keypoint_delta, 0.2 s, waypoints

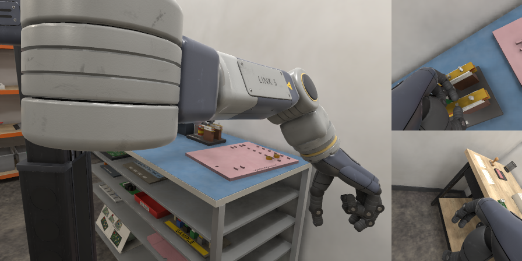R 253 253 411, 1 100 0, 100 -1 -3, 49, tips 15 14 125, 24 79 126, 6 78 125, -10 40 66, -21 40 60. L 72 336 1405, -7 99 -16, -68 -16 -72, 4, tips 17 -33 107, 19 -58 108, 6 -45 62, -10 -43 56, -22 -42 51. Base. Camera 428, 1 25 97, 100 -4 0

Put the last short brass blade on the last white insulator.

R500500500496500499505500500t500500500m500499500r500500500l499500499 L500500501496498494504500502t500505500i499495500m500500501r500500500l501501501 B500500500
